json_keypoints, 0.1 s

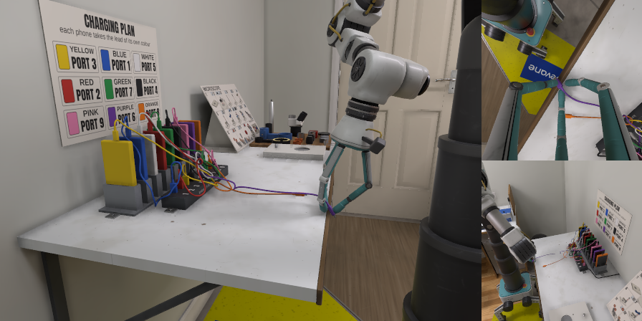R 230 -111 12, 25 -1 -97, 97 0 25, 17, tips 0 -16 198, 13 7 198, -12 7 200. Base. Camera 214 562 286, 30 -92 -25, -95 -30 -2
{"arm": {"points": [200.8, -109.7, 128.6, 212.2, -110.7, 7.7, 248.4, -110.6, 16.9], "thumb": [0.0, -16.0, 198.3], "index": [13.2, 7.4, 198.4], "middle": [-12.4, 6.7, 200.1]}, "base": [0.0, 0.0, 0.000]}

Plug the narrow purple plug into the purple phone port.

{"arm": {"points": [197.5, -109.9, 126.4, 214.2, -110.7, 6.2, 248.7, -110.7, 16.3], "thumb": [0.0, -14.4, 198.1], "index": [13.0, 7.5, 198.4], "middle": [-12.8, 6.7, 199.9]}, "base": [-0.1, 0.0, 0.000]}
